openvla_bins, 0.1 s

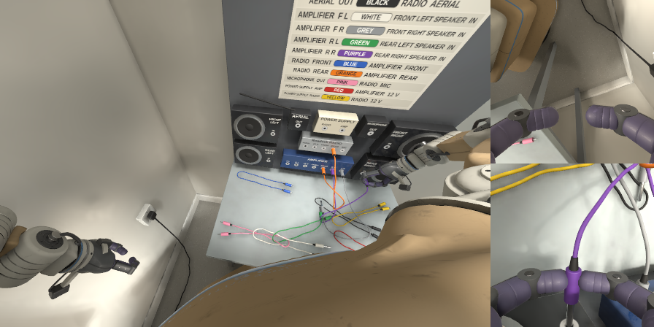R 513 88 720, -39 52 76, -91 -35 -22, 6, tips 0 -11 129, 0 12 130. L -328 263 478, 11 49 87, -85 -41 33, 21, tips 0 19 130, 0 -19 131. Base. Head -26 50. Camera 711, 0 -63 -77

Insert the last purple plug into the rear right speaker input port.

129 124 130 128 128 128 0 128 128 128 128 128 128 128 128 128 128 128 128 43 128 128 128 128 128 128 128 128 128 128 128
